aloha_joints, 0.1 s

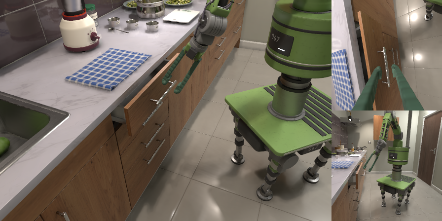R joints -11 54 105 -82 24 43, 707 -14 845, 34 -35 -87, -62 62 -49, 41. Torso joints 73. Camera 1032 887 1440, -24 -75 -61, -94 33 -4
[-0.185, 0.949, 1.825, -1.426, 0.427, 0.749, 0.29, 0.073]

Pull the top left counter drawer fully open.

[-0.182, 0.957, 1.824, -1.472, 0.422, 0.790, 0.29, 0.073]
